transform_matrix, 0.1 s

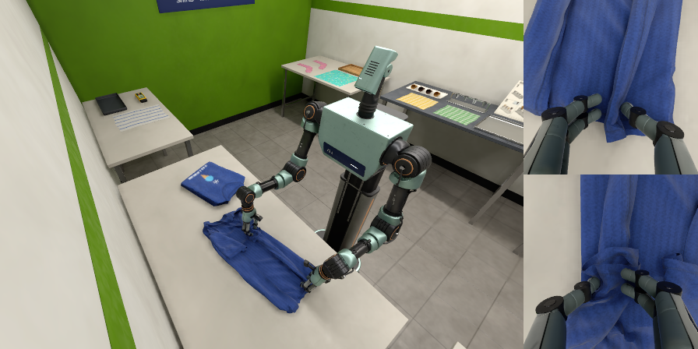R 512 -167 838, -1 18 -98, 94 34 5, 29, tips 0 -24 145, 12 22 147, -12 22 146. L 466 198 831, 16 -34 -93, -94 -35 -4, 26, tips 0 23 146, 12 -21 147, -12 -21 147. Base. Camera 907 470 1895, -44 -61 -67, -81 59 0
right matrix: -0.340 0.940 -0.008 0.512 0.924 0.336 0.181 -0.167 0.173 0.055 -0.983 0.838; gripper: 0.029; thumb: 0.000 -0.024 0.145; index: 0.012 0.022 0.147; middle: -0.012 0.022 0.146
left matrix: 0.309 -0.937 0.163 0.466 -0.874 -0.347 -0.340 0.198 0.375 -0.038 -0.926 0.831; gripper: 0.026; thumb: 0.000 0.023 0.146; index: 0.012 -0.021 0.147; middle: -0.012 -0.021 0.147
base: 0.000 0.000 0.000

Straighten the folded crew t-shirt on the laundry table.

right matrix: -0.344 0.939 0.012 0.519 0.923 0.335 0.190 -0.165 0.175 0.077 -0.982 0.840; gripper: 0.037; thumb: 0.000 -0.029 0.145; index: 0.012 0.027 0.147; middle: -0.012 0.028 0.146
left matrix: 0.298 -0.935 0.190 0.476 -0.877 -0.347 -0.331 0.201 0.376 -0.068 -0.924 0.832; gripper: 0.033; thumb: 0.000 0.027 0.146; index: 0.012 -0.026 0.147; middle: -0.012 -0.026 0.147
